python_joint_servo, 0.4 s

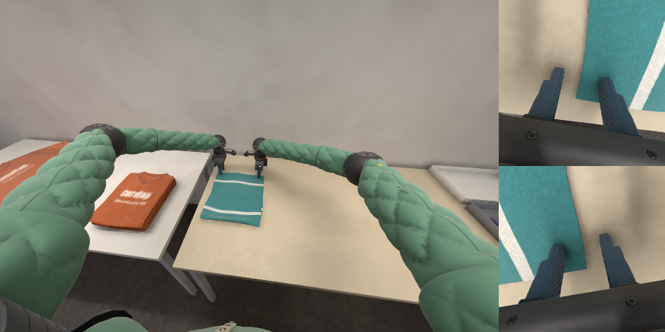R joints 75 11 -98 62 84 -76 -38, 903 53 19, -6 -1 -100, 100 1 -6, 38. L joints 83 36 -111 73 94 -66 -53, 901 292 20, -6 -1 -100, -100 0 6, 38. Torso joints 778. Base. Camera 153 15 745, 74 10 -66, 13 -99 0
right.servo_j([1.307, 0.190, -1.707, 1.081, 1.459, -1.321, -0.661])
right.gripper.move(0.038)
left.servo_j([1.446, 0.633, -1.942, 1.277, 1.636, -1.149, -0.928])
left.gripper.move(0.038)
torso.move(0.778)
base.move(0.000, 0.000, 0.000)

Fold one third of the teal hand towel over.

right.servo_j([1.298, 0.186, -1.708, 1.069, 1.455, -1.314, -0.668])
left.servo_j([1.444, 0.622, -1.958, 1.259, 1.648, -1.140, -0.936])
